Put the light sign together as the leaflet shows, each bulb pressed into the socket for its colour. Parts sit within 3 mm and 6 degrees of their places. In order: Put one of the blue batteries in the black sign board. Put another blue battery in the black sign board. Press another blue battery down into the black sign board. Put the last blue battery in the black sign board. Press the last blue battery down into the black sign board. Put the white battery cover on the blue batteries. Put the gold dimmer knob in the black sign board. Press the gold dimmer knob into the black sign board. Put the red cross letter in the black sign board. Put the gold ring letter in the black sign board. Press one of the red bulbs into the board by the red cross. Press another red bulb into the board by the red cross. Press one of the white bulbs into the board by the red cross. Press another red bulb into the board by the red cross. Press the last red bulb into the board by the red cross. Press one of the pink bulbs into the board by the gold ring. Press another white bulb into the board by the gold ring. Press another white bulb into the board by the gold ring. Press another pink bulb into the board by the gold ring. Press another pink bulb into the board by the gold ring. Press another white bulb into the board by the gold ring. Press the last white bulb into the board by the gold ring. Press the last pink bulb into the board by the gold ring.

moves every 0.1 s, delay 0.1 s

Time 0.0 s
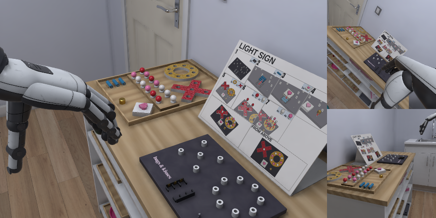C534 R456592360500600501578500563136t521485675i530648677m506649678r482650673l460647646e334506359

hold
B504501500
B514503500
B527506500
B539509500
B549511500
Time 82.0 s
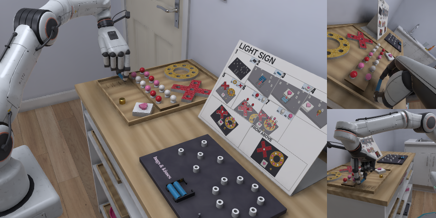C534 R457648543501600501550500413026t521533676i521600678m509563591r485560581l470558574e409574470

hold
R502494491
R506489482
R510485472
R512485464
R514488459
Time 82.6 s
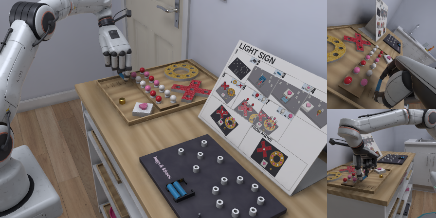C534 R459645536500600501550501413026t521533676i521600678m509563591r485560581l470558574e410567464

R515493458
R515495457
R514495457
R514495456
R515496455
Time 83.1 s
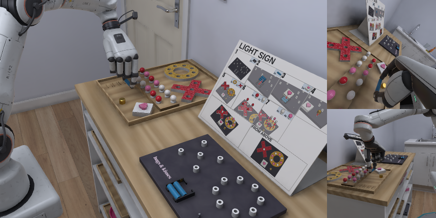C534 R468641514500600502550502413026t521533676i521600678m509563591r485560581l470558574e410551447

R516496456
R516498457
R516498457
R516498455
R515498455
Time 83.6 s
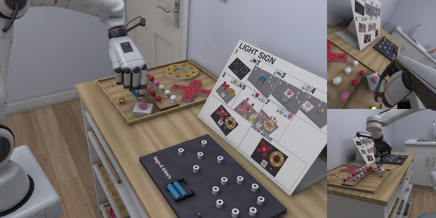C534 R477640490500600502550502413026t521533676i521600678m509563591r485560581l470558574e408542431

R515499455
R515499457
R516498457
R517498457
R517498457
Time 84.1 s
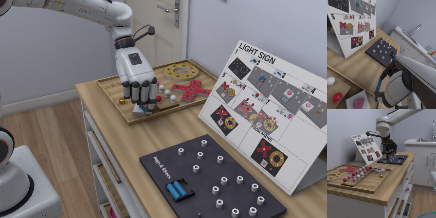C534 R485640467500600502550502413026t521533676i521600678m509563591r485560581l470558574e406537418

R516498457
R515498456
R515499457499501498500
R516500458
R517501457
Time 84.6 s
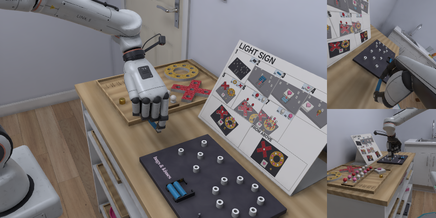C534 R494640444500600502550502413026t521533676i521600678m509563591r485560581l470558574e402535408

R517501458
R516501458
R516501457
R516501457
R517502458
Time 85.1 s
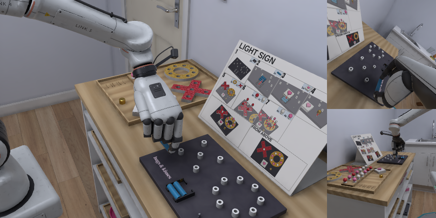C534 R504641420501600502549502413026t521533676i521600678m509563591r485560581l470558574e400534403

R517502459
R516503459
R515505463
R513506470
R510506477
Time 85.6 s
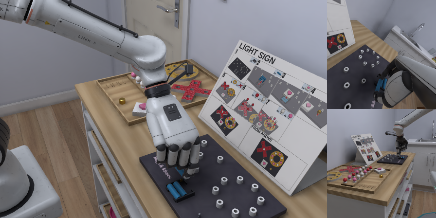C534 R512643399500600502549502413026t521533676i521600678m509563591r485560581l470558574e402534401

R507504484
R504502492
hold
R500499500
hold
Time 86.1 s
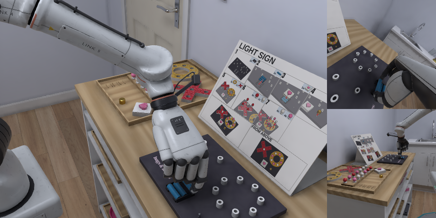C534 R516646391501600501549501413026t521533676i521600678m509563591r485560581l470558574e404535401

hold
hold
hold
R499500501
hold
hold
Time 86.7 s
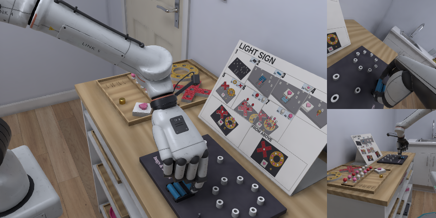C534 R516646392501600501549500413026t521533676i521600678m509563591r485560581l470558574e404535401

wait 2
R500501500
R500502500
R500503500
R500502500
R500502500
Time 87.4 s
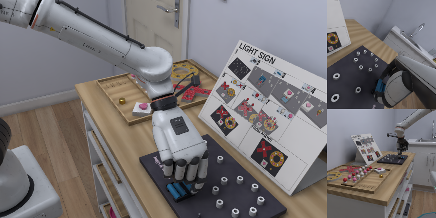C534 R516647392501600501549500413026t521533676i521600678m509563591r485560581l470558574e405535401

hold
R500501499
R500501499
R499502500
R499502500
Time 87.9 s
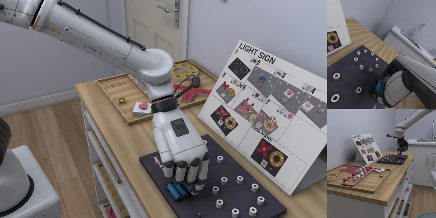C534 R516648392501600501549500413027t521533676i522599678m509563591r485560581l470558574e406535401

hold
R499501499
R499501499
R500502500
R500499500
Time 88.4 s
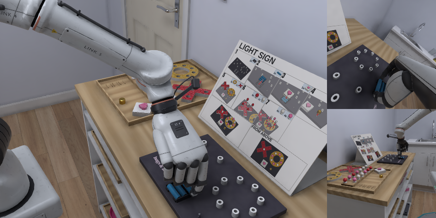C534 R516649392501600501549500413027t521533676i522599678m509563591r485560581l470558574e406535401

hold
hold
hold
hold
hold
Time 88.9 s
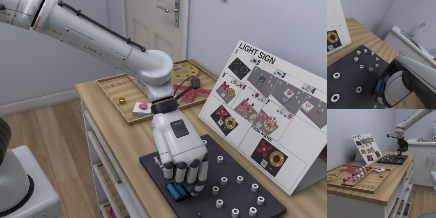C534 R516648392501600501549500413026t521533676i521599678m509563591r485560581l470558574e406535401

Rt501505500i500495499
Rt500502500i500498500
Rt500499500i500501500
hold
Rt500498500i500502500
Rt500498500i500502500
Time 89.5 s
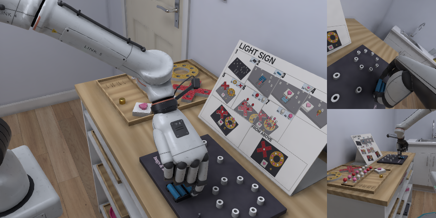C534 R516648392501600501549500413029t521532677i521601678m509563591r485560581l470558574e406535401

Ri500502500
hold
hold
hold
hold
R499497500
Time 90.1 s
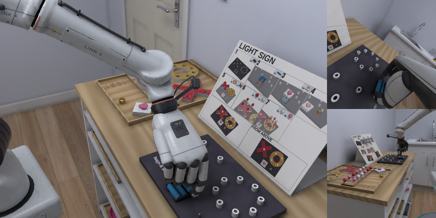C534 R516648392501600501549500413032t521530677i521603678m509563591r485560581l470558574e406535401

R499494500
R500491500i500501500m500499504r500499502l500499502
R500490500m500499508r500498506
R500491500m500499510r500499506l501498507
R499493500m500500508r500500505
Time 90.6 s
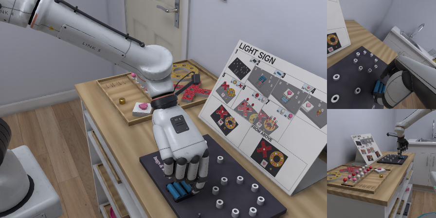C534 R516645392501600501549500413031t521530677i521604678m509562597r486559585l469557576e405535401

R499495499i500499500m500500506r500501504l500500504
Rr500500503l500500503
R500500500r500500503
Rr500499502l500500502
Rr500499502l501499502
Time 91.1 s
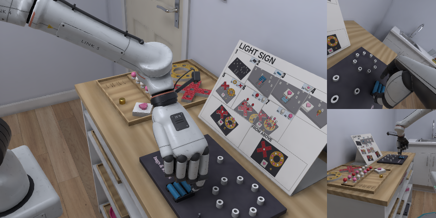C534 R516644392501600501549500413031t521530677i521603678m509561605r486559592l470556583e404535401

hold
Rr500499501
Rr500499501
hold
hold
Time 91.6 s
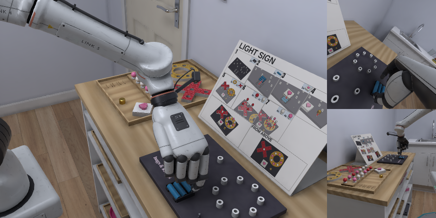C534 R516644392501600501549500413031t521530677i521603678m509561605r486557594l470555585e404535401

hold
hold
hold
hold
hold
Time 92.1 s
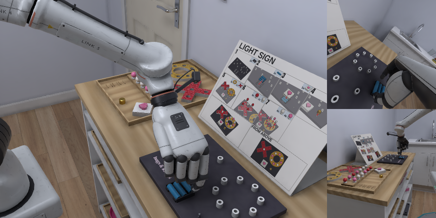C534 R516644392501600501549500413031t521530677i521603678m509561605r486557594l470555585e404535401

hold
hold
hold
hold
hold
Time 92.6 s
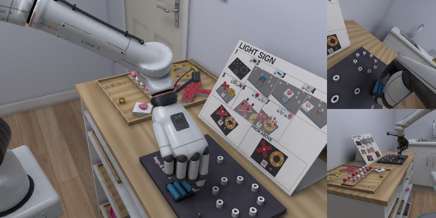C534 R516644392501600501549500413031t521530677i521603678m509561605r486557594l470555585e404535401

hold
hold
hold
hold
hold
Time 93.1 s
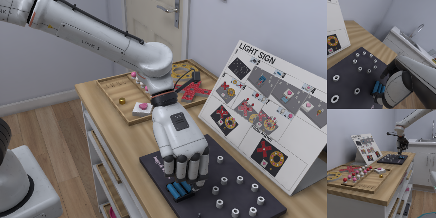C534 R516644392501600501549500413031t521530677i521603678m509561605r486557594l470555585e404535401

hold
hold
hold
hold
hold
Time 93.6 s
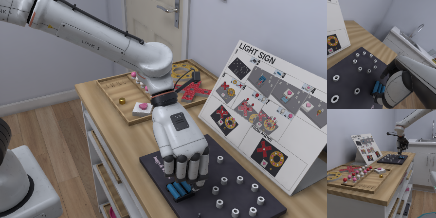C534 R516644392501600501549500413031t521530677i521603678m509561605r486557594l470555585e404535401

hold
hold
hold
hold
hold
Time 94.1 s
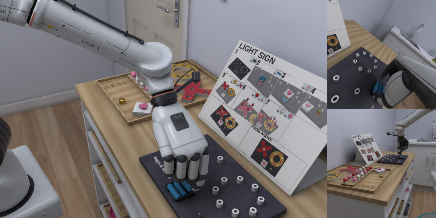C534 R516644392501600501549500413031t521530677i521603678m509561605r486557594l470555585e404535401

hold
hold
hold
hold
hold
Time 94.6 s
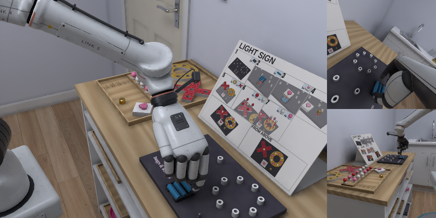C534 R516644392501600501549500413031t521530677i521603678m509561605r486557594l470555585e404535401

hold
hold
hold
hold
hold
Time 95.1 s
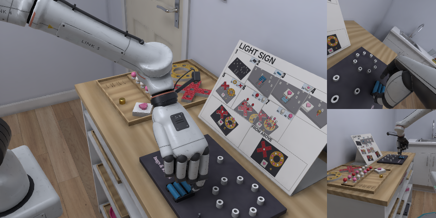C534 R516644392501600501549500413031t521530677i521603678m509561605r486557594l470555585e404535401

hold
hold
R500499499t500503500i500496500
R500499498t500505500i500493500
R501500497i500493500
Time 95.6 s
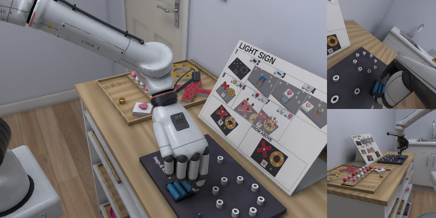C534 R516643391501600501549500413029t521531677i521601678m509561605r486557594l470555585e404535401

R501500497t500504500i500493499
Rt500504500i500493499
R500499499t500504500i500494500
Rt500504500
Rt500504500i500496500
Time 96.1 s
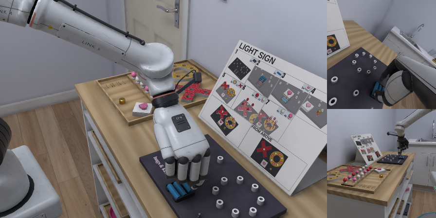C534 R517643390501600501549500413017t521538677i522591678m509561605r486557594l470555585e404535401

Rt500505500i500494500
Rt500505500
Rt500505500i501494500
Rt500505500i501494500
Rt500505500i501494500
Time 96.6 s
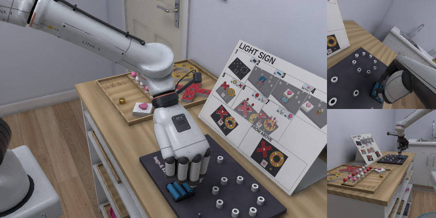C534 R517643390501600501549500413006t521545677i522583678m509561605r486557594l470555585e404535401

Rt500505500i501494500
R499501500t500505500i501494500
R499502499t500505500i501495500
R500502499t500505500i500497500
R500501500t500505500
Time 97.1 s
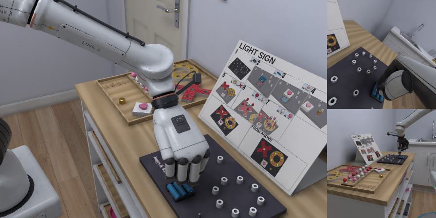C534 R517644390501600501549500413000t522553677i524575679m509562605r486557594l470555585e404535401

R500501500t500505500
R499502500t500502499i500498499
R499502500t500504498i501495498m500500499r500500499l500501499
R499502500t500507498i501493498m500500497r500500497l500501497
R500502500t501510497i501495498m500500496r500500496l500500497
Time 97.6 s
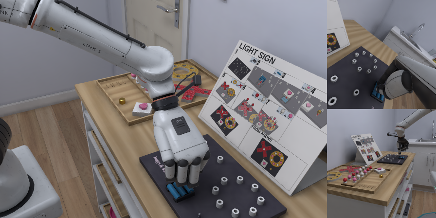C534 R517645390501600501549500413000t521554677i524570678m509562604r486557593l470556584e405535401

R500502500i501495498m500500495r500500496l501500496
Rt501515496i502489496m500500495r500500496l501501496
R499502500m500500496r500500496
R499503500t501513496m500500496r500501496l500501497
R499504499m500500496r500501496l500501497
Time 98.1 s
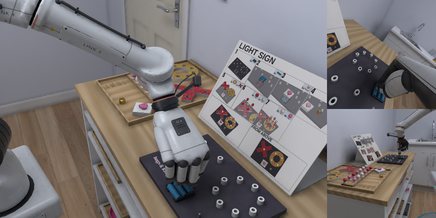C534 R517646390502600501549500413000t521557677i524573678m509562597r486557587l470557578e405535401

R499504499t501511496i502489496m500500496r500501496l500501497
R499504499t501512496i502488496m500501496r500501496l500501497
R499504499m500501497l500501497
R499504499m500501497r500502498l500501498
R499504499t501510497i501491497m500501499
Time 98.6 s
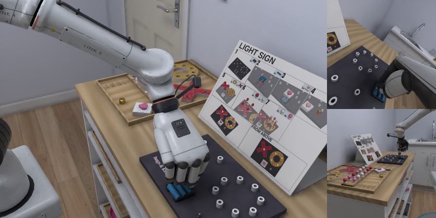C534 R517647390502600501549500413000t521557677i524573678m509563591r486559581l469559573e406535401

R499505499t501509497m500501500
Rm500500502r499501501l501500501
R499505499
Rt501510497i502490497
Ri502490496
Rr500500499
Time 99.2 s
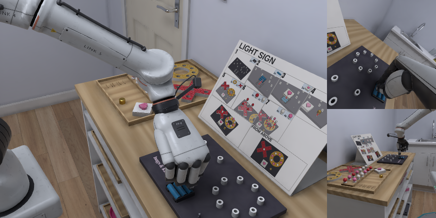C534 R517647390502600501549500413000t521557677i524573678m509563592r485560582l469559574e406535401

Rt501504499i500498499m500500502r500499501l500499502
Rt500504499m500499505r500498504l501498504
Rm500499507r500498506l501498505
R498506500m500499506r500499505l501499505
Rm500500504r500500504l500499503
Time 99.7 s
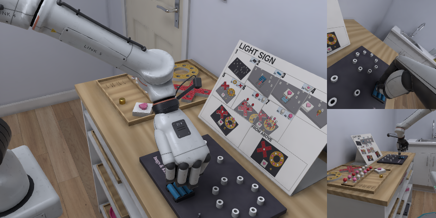C534 R517647390502600501549500413000t521555677i524571678m509562597r486558586l470557578e406535401

Rr500500502l500499502
Rt501505498i500498499m500500501
Rm500500501r500500501
Rt500507498i500497499
Rt501510498i501493498m500500498r500500498l500501498
Rm500500496r500500496l501501497
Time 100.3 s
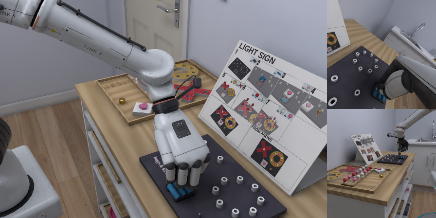C534 R517647390502600501549500413000t521555677i524571678m509562601r486558590l470556581e406535401

Rt501507498i501496498m500500496l501501497
Rt501508498i501494498m500500497r500501498
Rt500504499i500497499m500500499
Ri500498499m500500502r500500502l500500502
Rt500503499i500499500m500500504r500499503l500499503
Rm500500505r500499504l500499504
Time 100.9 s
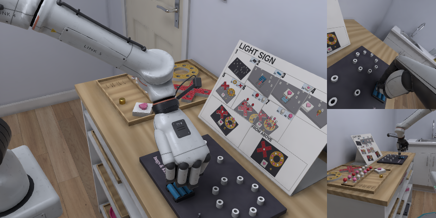C534 R517647390502600501549500413000t521556677i524572678m509562597r486559587l470557578e406535401

hold
Rt501511496i502490496m500500499r500500499l500501499
Rt501512496i502489496m500500495r500500496l501501496
Rt501507498i501494498
Rm500500496r500501497l500501497
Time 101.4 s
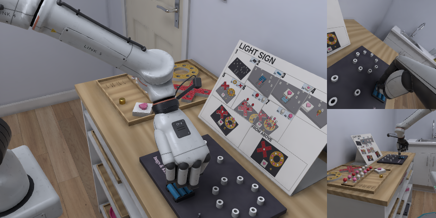C534 R517647390502600501549500413000t521556676i524571678m509562599r486558588l470557580e406535401

Rm500500499l500500499
Ri501496498
R498505500m500500501r500500501l500500501
R498498500t500501499i499503500m500500502r500500502l500500502
R498489502t500484501i498521502m500500505r500500503
R495483514499498500500t501473501i497537501m499500508r500498505l500500502
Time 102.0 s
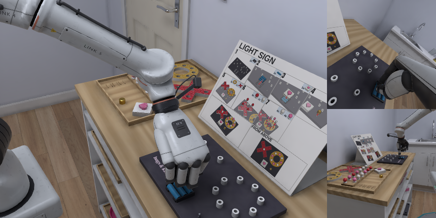C534 R517646390501600501549500413000t521554677i524572678m509562597r486558587l469557579e406535401

R490484531499496500500t500467500i498534500m499500507r500498505l500500502
R486489541500492500500t500478499i499523498m500500503r500499504l500500502
R484494545500488501500m500500501l500500502
R484497546500486501500r500501502l500500502
R486499545501486501500
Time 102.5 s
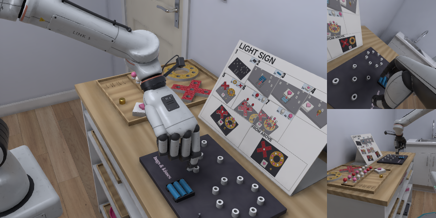C534 R510640409502600500561499421046t521520677i521613678m509562605r486557593l469557582e398534401

R485500545501486501500l501499502
R485499546501485501500
R485499547502485501500
R486500545502486501500
R485499545501486501500
